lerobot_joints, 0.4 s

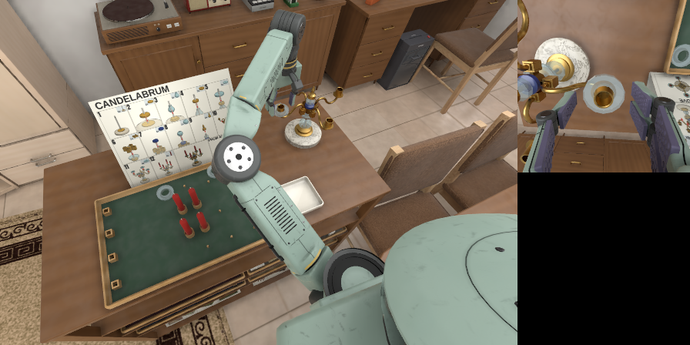R joints -32 115 81 72 68 104 128, 789 -80 197, 1 -3 -100, -13 99 -3, 68. Torso joints 616. Base. Camera 211 206 763, 52 -19 -83, -32 -95 2
{"j1.pos": -32.4, "j2.pos": 115.1, "j3.pos": 80.7, "j4.pos": 71.9, "j5.pos": 67.7, "j6.pos": 104.0, "j7.pos": 127.8, "grip.pos": 57, "t1.pos": 616.4, "forward.pos": 0.0, "left.pos": 0.0, "turn_left.pos": 0.0}

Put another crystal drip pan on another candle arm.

{"j1.pos": -39.0, "j2.pos": 116.4, "j3.pos": 78.4, "j4.pos": 73.0, "j5.pos": 66.2, "j6.pos": 106.2, "j7.pos": 126.8, "grip.pos": 57, "t1.pos": 616.4, "forward.pos": 0.0, "left.pos": 0.0, "turn_left.pos": 0.0}
